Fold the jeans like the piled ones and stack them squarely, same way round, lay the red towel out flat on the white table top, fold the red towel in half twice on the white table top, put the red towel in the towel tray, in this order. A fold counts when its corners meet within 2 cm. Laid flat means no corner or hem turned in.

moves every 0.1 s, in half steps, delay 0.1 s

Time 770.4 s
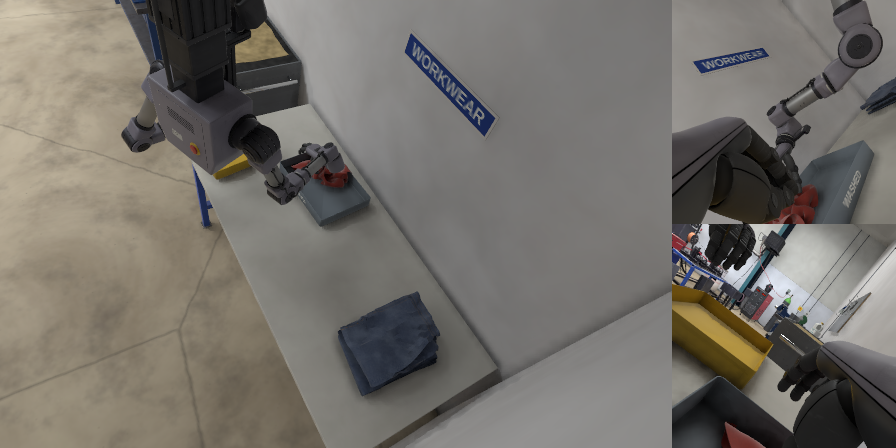C555 R525875602473590533444457571068t515506624i524588626m505588625r485589622l463588609e499830513 L458855596561577483426564522000t514451622i521446625m505450625r489449621l471448609e352824558

R495514504504500502500t500502500i500499500m500498500r500498500l500499500
R488530507505502503500t500505500i500495500m500495500r500495500l501495500
R483538508505504503500t500505500
R483534508505504503500t500505500i500495500m500495500r500495500l501496500
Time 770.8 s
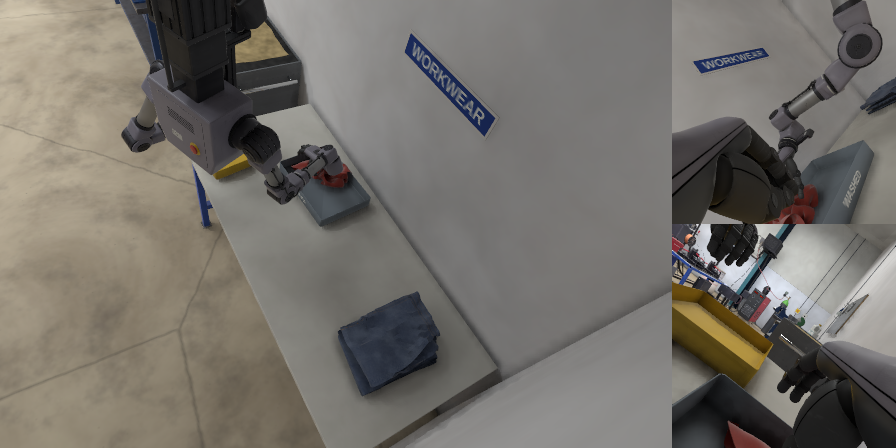C555 R523879603472589535445455571061t515509624i524585626m505585625r486585622l464584610e499830513 L458855596561577483426564522000t514451622i521446625m505450625r489449621l471448609e352824558

R485536510507504505500t500504500i500495500m500495500r500495500l501496500
R486534508507504505500t500504500i500495500
R489530506503504503500t500508500i500496500
R493526503501504502500t499500500i500499500r500499500
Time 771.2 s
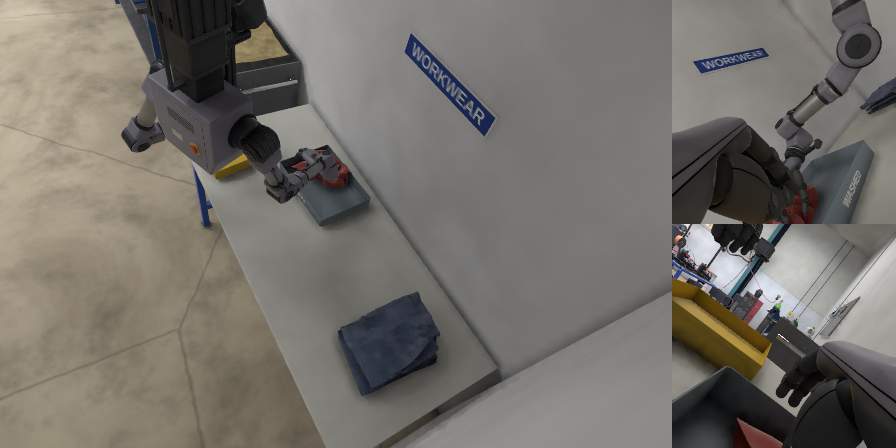C555 R520886605470587540449450570051t515514624i523579626m505579625r486580622l465580610e498830514 L458855596561577483426564522000t514451622i521446625m505450625r489449621l471448609e352824558

R494524502t500503500i500498500m500499500
R498522501t500498500i500501500
R498520501
R500518500i500501500
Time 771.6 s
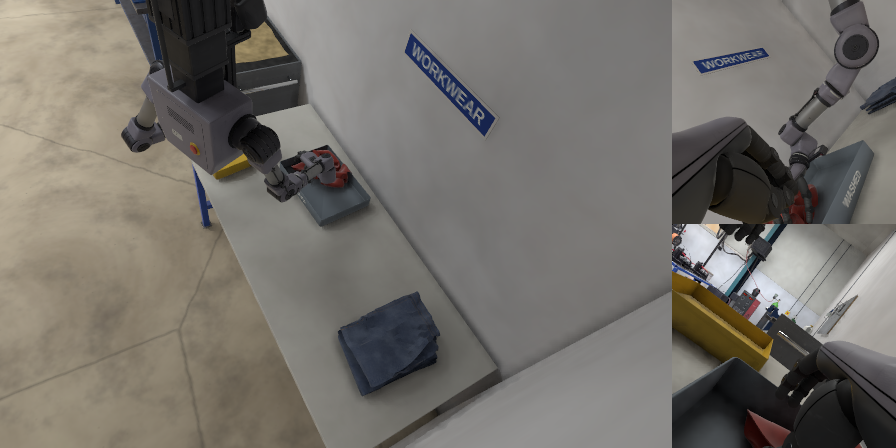C555 R519892606470586540450450571048t515516624i523579626m505578625r486579622l465580610e499829516 L458855596561577483426564522000t514451622i521446625m505450625r489449621l471448609e352824558

R500518500
R501520502
R501520502
R500518500
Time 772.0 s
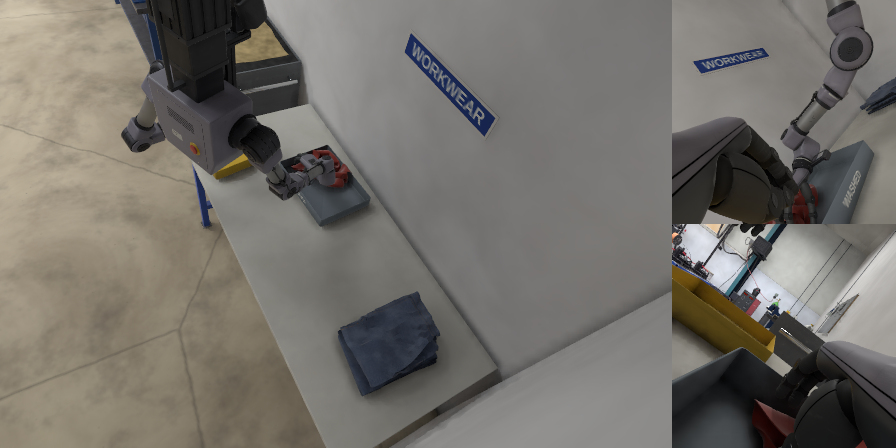C555 R519895606470586540450450571049t515515624i523579626m505578625r486579622l465580610e501828518 L458855596561577483426564522000t514451622i521446625m505450625r489449621l471448609e352824558

R500512500
hold
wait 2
R497500503t499503500i500496500m500497500r500497500l501497500
R497496505t499504500i500495500m500495500r500495500l501496500
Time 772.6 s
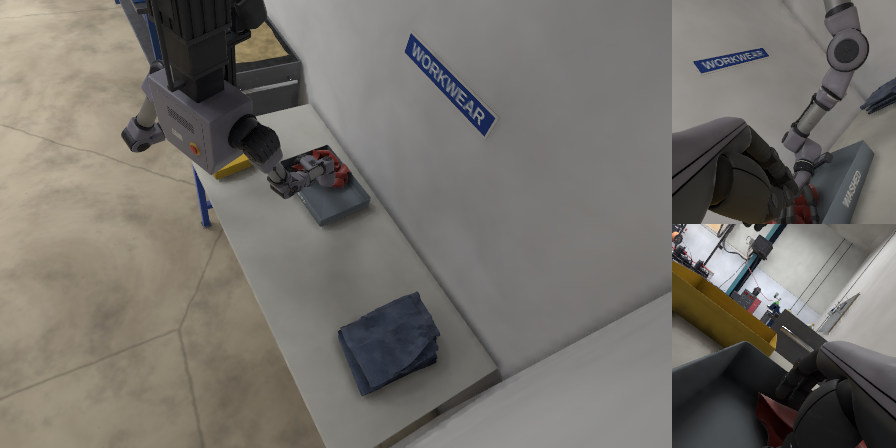C555 R519897606470587540450450571048t516516624i523579626m505578625r486579622l465580610e502828519 L458855596561577483426564522000t514451622i521446625m505450625r489449621l471448609e352824558

R496494508t500504500i500495500l501496500
R498492507t500504500i499495500m500495500r500495500l501496500
R499494506t500504500i499495500m500495500r500495500l501496500
R498496504t500504500i499495500m500495500r500495500l501496500
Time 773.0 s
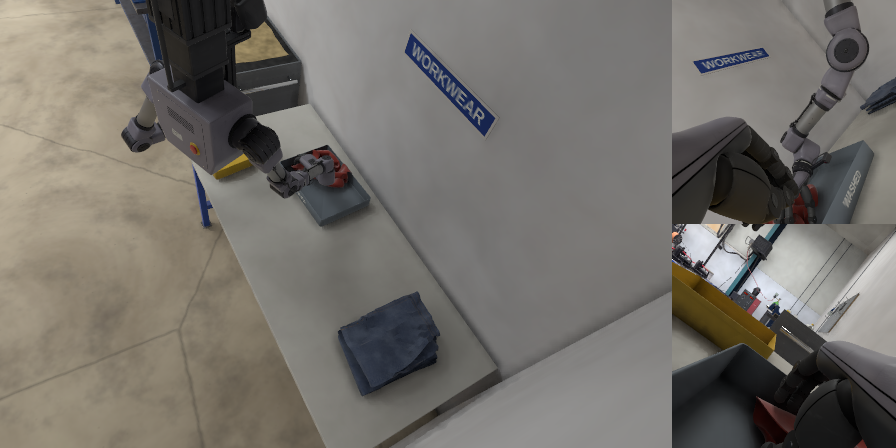C555 R519896607470586540450450571038t515520624i523573626m505573625r487574622l466575610e501828520 L458855596561577483426564522000t514451622i521446625m505450625r489449621l471448609e352824558

R498498507t500504500i499494500m500495500r500495500l501496500
R496502508t500504500i499494500m500495500r500495500l501495500
R496504508t500504500i499494500m500495500r500495500l501495500
R497504505t500504500i499494500m500495500r500495500l501495500
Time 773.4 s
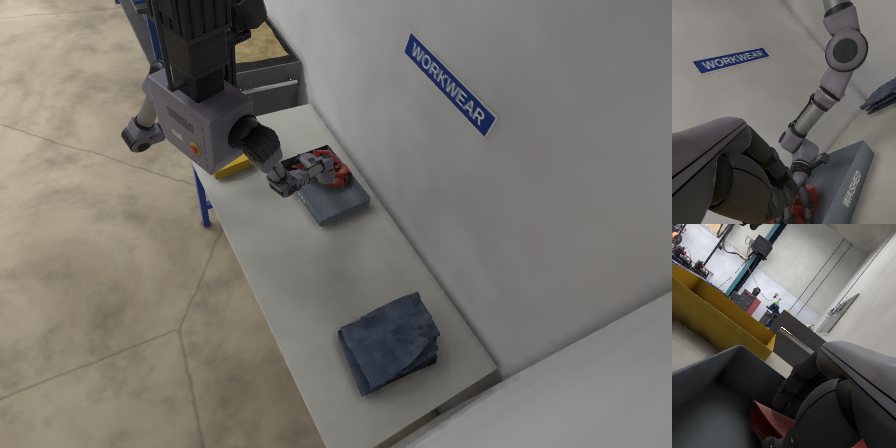C555 R518896608470586540450450571026t515525624i522566626m505566625r487568622l467569610e501827521 L458855596561577483426564522000t514451622i521446625m505450625r489449621l471448609e352824558

R497504505t500504500i499494500m500495500r500495500l501494500
R495504507t500505500i499494500m500495500r500495500l501494500
R496504508t500505500i499494500m500495500r500495500l501494500
R495504507t500505500i499493500m500495500r500495500l501494500
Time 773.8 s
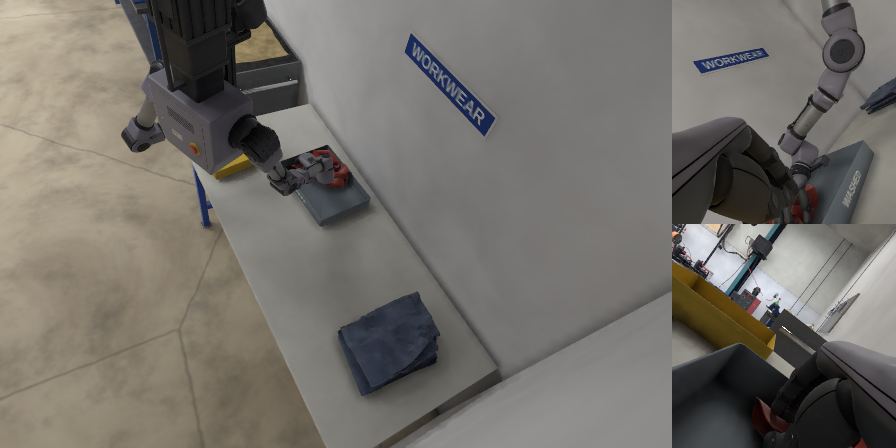C555 R517897610470586541450450571014t515530624i521558626m505560625r488561622l469562610e501827522 L458855596561577483426564522000t514451622i521446625m505450625r489449621l471448609e352824558

R498502504t500505500i499493499m500495500r500495500l501494500
Rt500505500i499493498m500495500r500495500l501494500
Rt500505500i500495499m500495500r500495500l501494500
Rt500506500m500495500r500495500l501494500
